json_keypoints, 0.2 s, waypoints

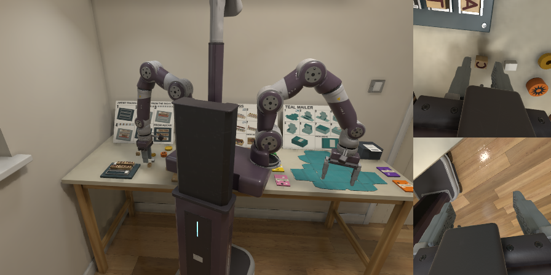R 140 -477 147, 0 0 -100, 0 -100 0, 94. L 41 454 51, 0 0 -100, 96 29 0, 35. Base. Camera -788 -321 674, 82 40 -41, 44 -90 1
{"right": {"points": [140.0, -477.1, 267.1, 140.4, -419.6, 147.3, 140.5, -533.6, 146.8]}, "left": {"points": [41.1, 454.0, 171.4, 67.6, 461.7, 51.4, 14.9, 445.6, 51.4]}, "base": [0.0, 0.0, 0.000]}

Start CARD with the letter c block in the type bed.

{"right": {"points": [140.1, -477.1, 267.0, 140.5, -419.6, 147.3, 140.6, -533.6, 146.8]}, "left": {"points": [41.7, 453.6, 157.1, 68.1, 461.8, 37.1, 15.7, 444.7, 37.1]}, "base": [0.1, -0.1, 0.000]}
